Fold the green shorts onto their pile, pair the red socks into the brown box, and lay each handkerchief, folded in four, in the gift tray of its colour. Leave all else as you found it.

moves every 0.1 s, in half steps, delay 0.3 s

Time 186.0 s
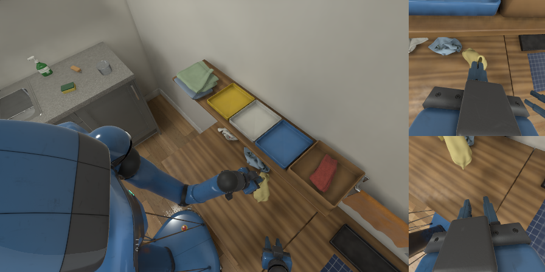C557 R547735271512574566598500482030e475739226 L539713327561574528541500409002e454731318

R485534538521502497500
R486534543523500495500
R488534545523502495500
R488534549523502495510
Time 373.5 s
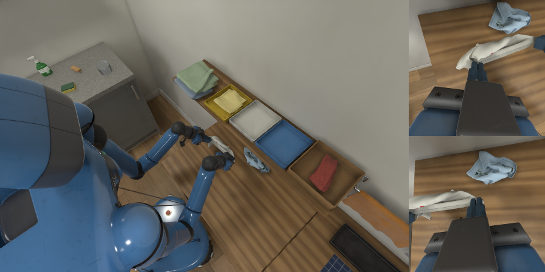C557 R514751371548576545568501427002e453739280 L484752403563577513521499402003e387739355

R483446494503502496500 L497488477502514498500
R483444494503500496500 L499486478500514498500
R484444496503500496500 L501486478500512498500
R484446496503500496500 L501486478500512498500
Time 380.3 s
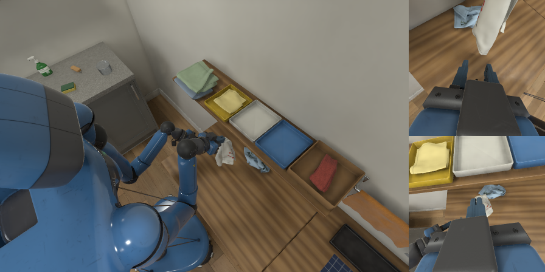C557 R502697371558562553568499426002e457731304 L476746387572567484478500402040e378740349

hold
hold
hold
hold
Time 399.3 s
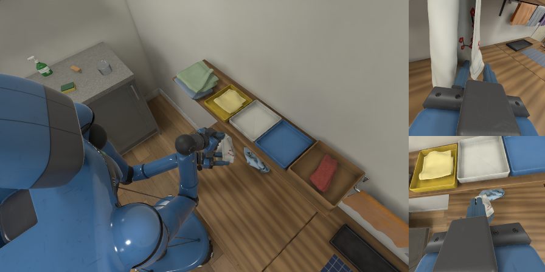C557 R502689371558562553568499426002e459727311 L509739365598522501501500400035e375740349

hold
L500498500500500500492
L502498500
hold
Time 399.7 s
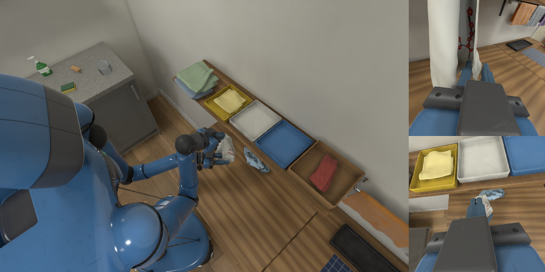C557 R502689371558562553568499426002e459727311 L509740365598522501501500400026e375740349

hold
hold
hold
hold
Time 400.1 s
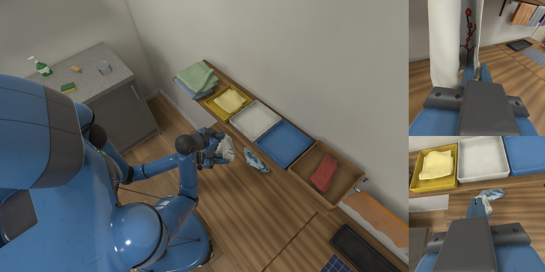C557 R502689371558562553568499426002e459727311 L510739365598522501501500400018e375740349

hold
hold
hold
hold
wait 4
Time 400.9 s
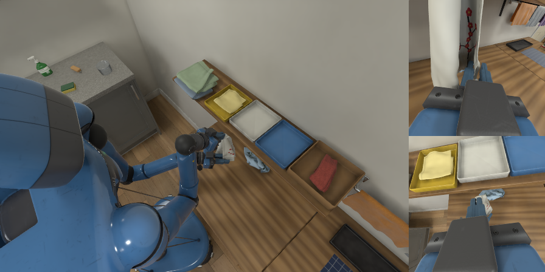C557 R502689371558562553568499426002e459727311 L509739365598522501501500400018e375740349

hold
hold
hold
hold
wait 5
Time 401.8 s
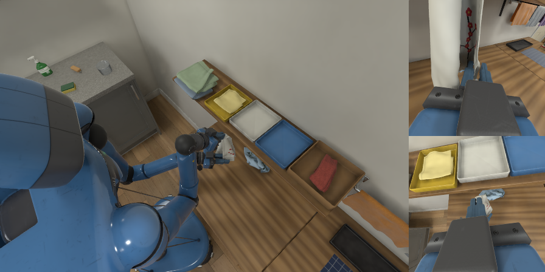C557 R502689371558562553568499426002e459727311 L509739365598522501501500400018e375740349

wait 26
L500500500500500500491
hold
hold
hold
L500500500500500500495
hold
L502500498
hold
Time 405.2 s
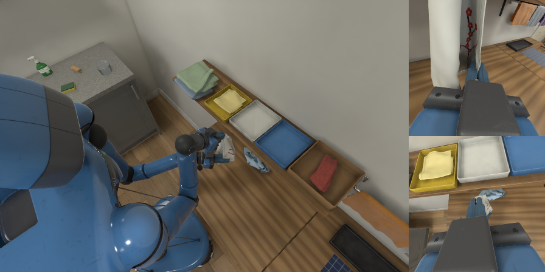C557 R502689371558562553568499426002e459727311 L510739365598522501501500400007e375740349

hold
hold
hold
hold
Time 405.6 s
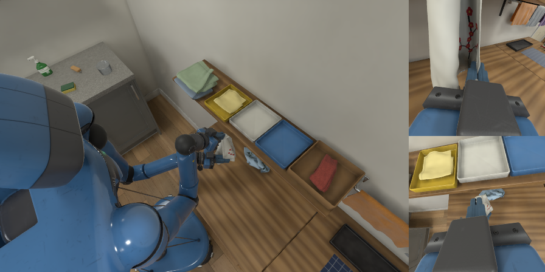C557 R502689371558562553568499426002e459727311 L510740365598522501501500400006e375740349

hold
hold
hold
hold
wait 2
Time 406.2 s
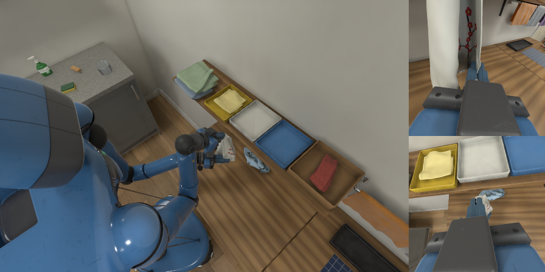C557 R502689371558562553568499426002e459727311 L510740365598522501501500400006e375740349

hold
hold
hold
hold
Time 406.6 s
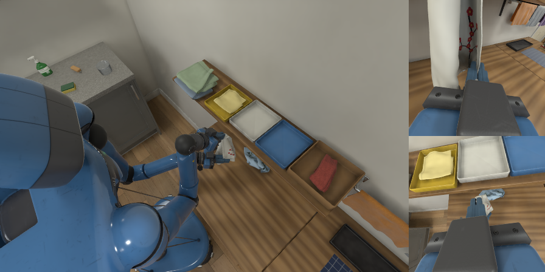C557 R502689371558562553568499426002e459727311 L510740365598522501501500400006e375740349

hold
hold
hold
hold
hold
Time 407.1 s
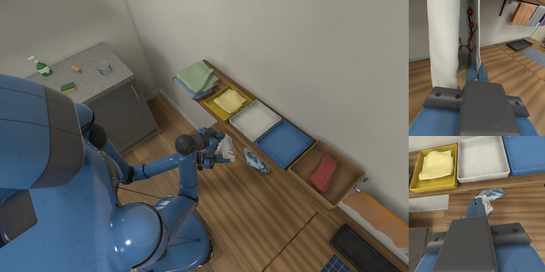C557 R502689371558562553568499426002e459727311 L510740365598522501501500400006e375740349

hold
hold
hold
hold
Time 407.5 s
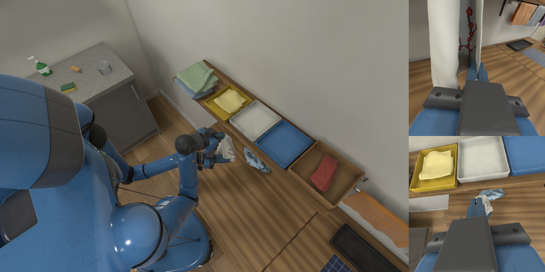C557 R502689371558562553568499426002e459727311 L510740365598522501501500400006e375740349

hold
hold
hold
hold
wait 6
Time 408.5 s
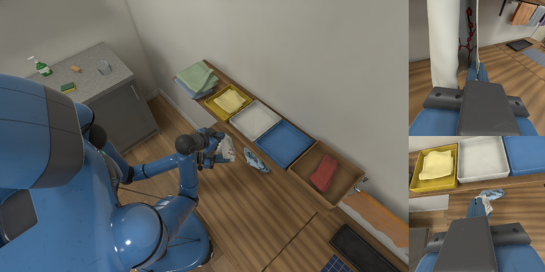C557 R502689371558562553568499426002e459727311 L510740365598522501501500400006e375740349

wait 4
R503502496 L496498503506500503500
R505506495 L493496507512504504500
R507510491500500502500 L489492511515506506500
R510514487497502504500 L482490514521508509500
R510518485 L477488519527510510500
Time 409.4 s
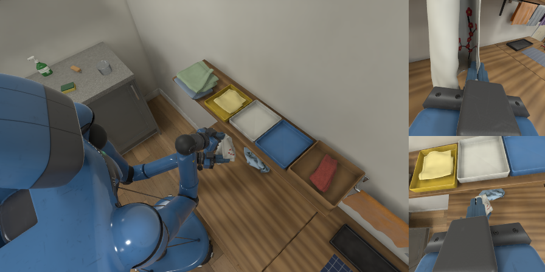C557 R502689370558562553568499426002e460727311 L510739366597523502501502400006e375740349

R510520485498502502500 L477486521529512510500
R510520485497502504500 L477486521529512512500
R510522487 L479486521529510512500
R510522487498502502500 L479486523529510512500
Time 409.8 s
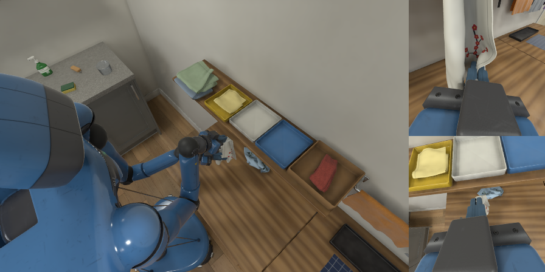C557 R504692368557564552567500426002e460728308 L506737369596528500494517402006e375740348

R509522489498502502500 L479484525529512512500
R507524491497502504500 L476482527529510512500
R505526493 L476484527529508512500
R505524495497502504500 L476484527528506514500
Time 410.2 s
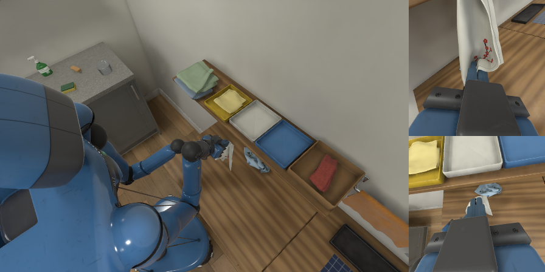C557 R506697365557566550566500425002e461731303 L501734374593537499484537409006e376740348

R507526495497502504500 L476482529528504516500
R507528495497502504500 L476482531530504516500
R505528495497502504500 L476480531530504516500
R503530494496502503500 L474478531528502514500
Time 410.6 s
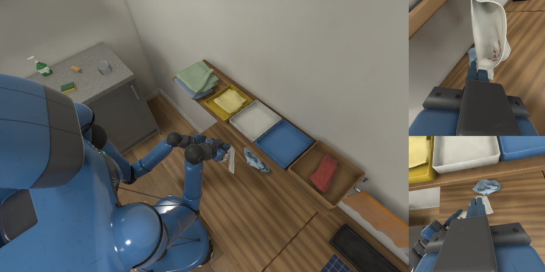C557 R508703364556568548565500424002e460732299 L496731380589546501473554420006e378740349

R503530496496500503500 L474478531528502514500
R504530497497500504500 L474476531530502516500
R504532497497502504500 L474476533528504516500
R502532498497502504500 L476476531526504514500
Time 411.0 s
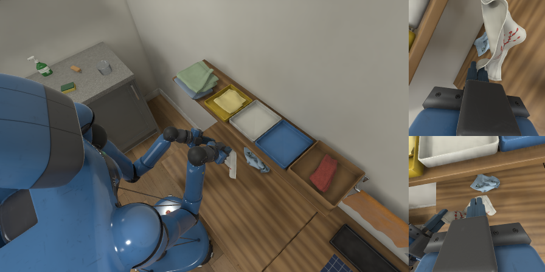C557 R509709362554571546564500423002e459734295 L490726387583554510464567435006e382740351

R500530498497502504500 L478478529524502513500
R500522500 L483482522519502511500
R500512500 L488488515513502508500
R500506500
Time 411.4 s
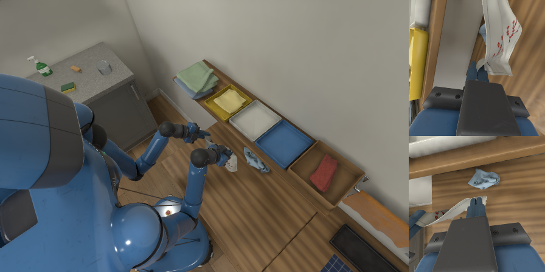C557 R510716362553573544564500423002e458736291 L484721394577560521455575452006e386740353

L500496502
L500498500
hold
hold
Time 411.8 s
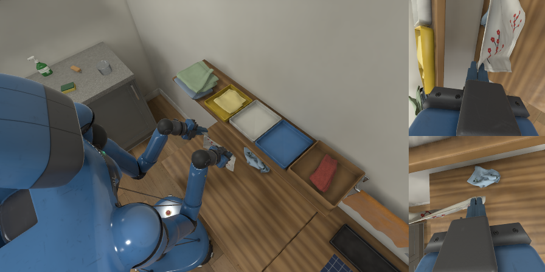C557 R510720362552574543563500423002e457736289 L481719397574562526450577460006e389739355

hold
hold
hold
hold
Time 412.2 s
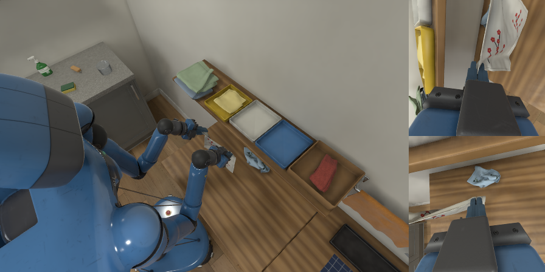C557 R510720362552574543563500423002e457736289 L481719397574562526450577460006e389739355

hold
hold
hold
hold
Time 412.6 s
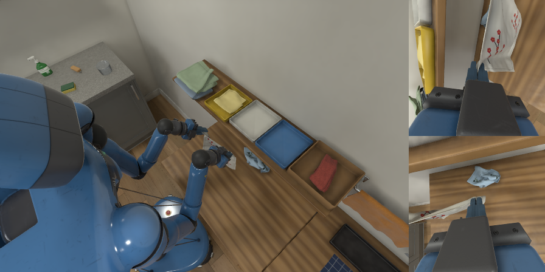C557 R510720362552574543563500423002e457736289 L481719397574562526450577460006e389739355

hold
hold
hold
hold
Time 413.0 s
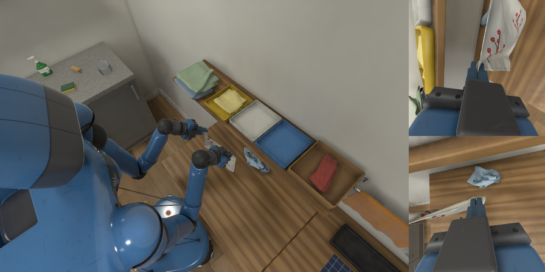C557 R510720362552574543563500423002e457736289 L481719397574562526450577460006e389739355

hold
hold
hold
hold
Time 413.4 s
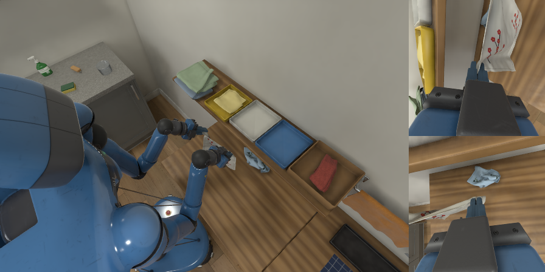C557 R510720362552574543563500423002e457736289 L481719397574562526450577460006e389739355

hold
hold
hold
hold
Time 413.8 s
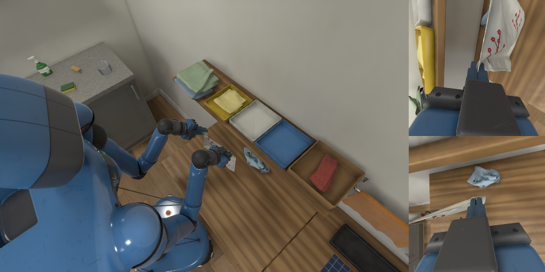C557 R510720362552574543563500423002e457736289 L481719397574562526450577460006e389739355

hold
hold
hold
hold
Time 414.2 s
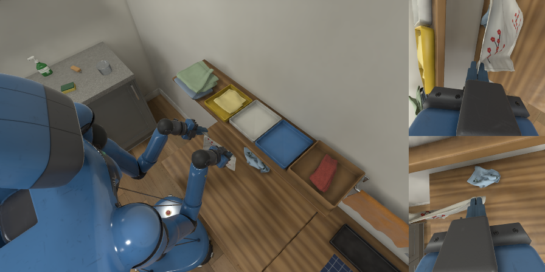C557 R510720362552574543563500423002e457736289 L481719397574562526450577460006e389739355

hold
hold
hold
hold
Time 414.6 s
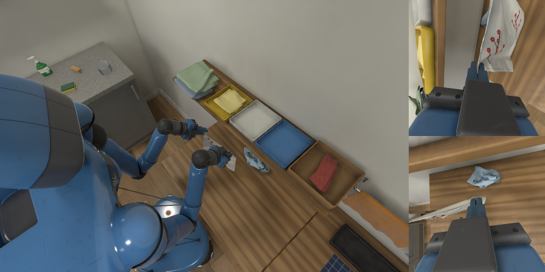C557 R510720362552574543563500423002e457736289 L481719397574562526450577460006e389739355

hold
hold
hold
R506502503498500502500 L505502505
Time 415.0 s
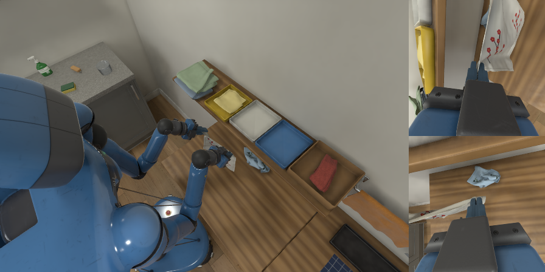C557 R510720362552574543563500423002e457736289 L481719397574562526450577460006e389739355

R513506508 L511506509
R522510515 L520512517
R530516520498502502500 L525520521498498502500
R529526522 L525528521
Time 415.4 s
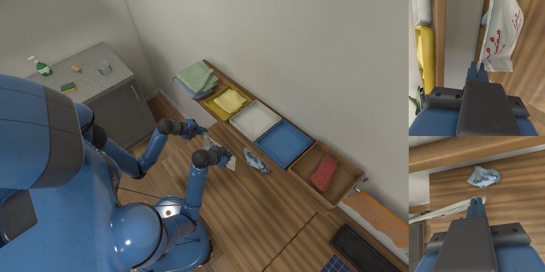C557 R510720362552574543563500423002e457736289 L482719398574562526450577460006e389739355

R526534519498500502500 L524534519
R519540513497500504500 L518542514498500502500
R511544508497500504500 L511546508
R500548500495500505500 L500546500498500502500
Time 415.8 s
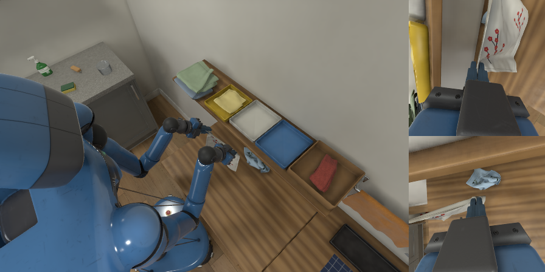C557 R516724366551576541563500422002e460735291 L487723402573563526449576459006e391739357

R489546491493500507500 L489544492
R476538481495500507500 L478536483500500502500
R467530476495500505500 L469530476
R465526471495500505500 L465526471
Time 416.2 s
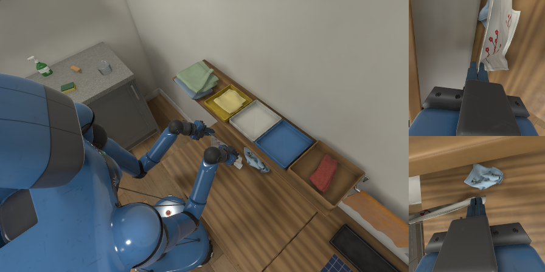C557 R519734368548579539563500422002e459736289 L490733404572564525448574458006e389739355

R465526471495500505500 L465524471
R465530471495500505500 L467528474498500502500
R467534474495500505500 L469532474
R471534476495500505500 L471534476
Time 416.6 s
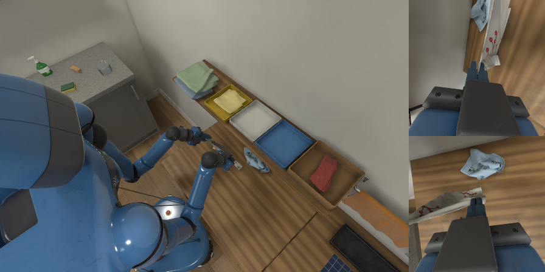C557 R513742363544582536563500422002e456738283 L484741399572565525448574457006e380740350

R471536476495502505500 L471536476500500502500
R471536474495502505500 L471536478
R471536474495500505500 L473536478498500502500
R471538476 L473536478
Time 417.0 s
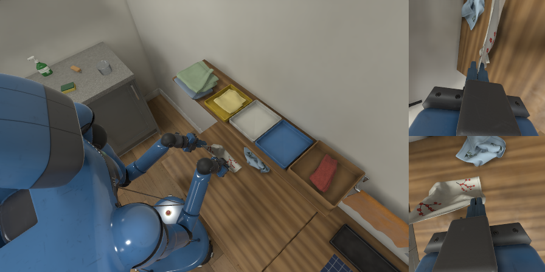C557 R505749358541585533563500422002e451739276 L477747393571566524447573457006e369739345

R473538478497500504500 L473536478498500502500
R473536476495500505500 L471536476
R471536476495500505500 L471536476
R469536476497500504500 L471536476498502502500
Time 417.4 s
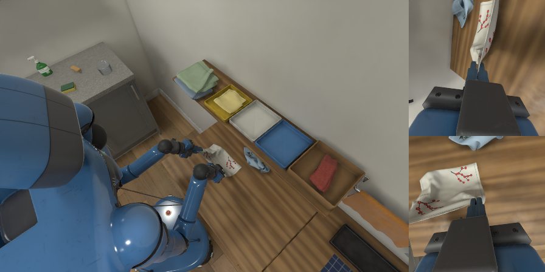C557 R499757352538587530563500422002e447740268 L471756388570567524446572456006e360738340

R469534476497500504500 L471534476
R471534476497500504500 L469534476500500502500
R471534476497500504500 L469536476500500502500
R471534474497500504500 L469534476498500502500
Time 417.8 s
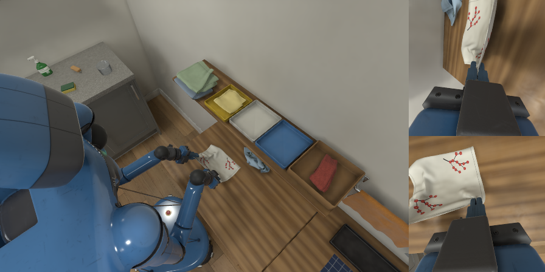C557 R493765347535589528563500422002e444740261 L464764383570568523445571455006e351735337

R469534474497500504500 L469532476498500502500
R467530474 L467530474497500504500
R465528473498500502500 L465528471
R465522471497500504500 L465522473498500502500
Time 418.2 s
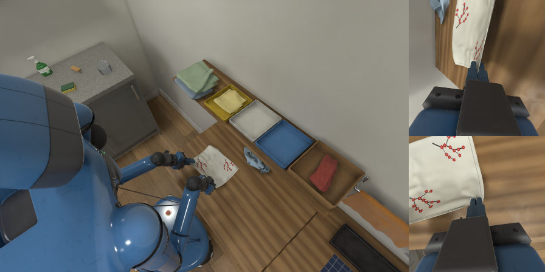C557 R486773342533591526563500422002e442739253 L458771378569569522444570455006e343731335

R469518474497500504500 L469516476
R476512481498500502500 L476512481498500502500
R485508488 L483508488
R493502495 L493504495
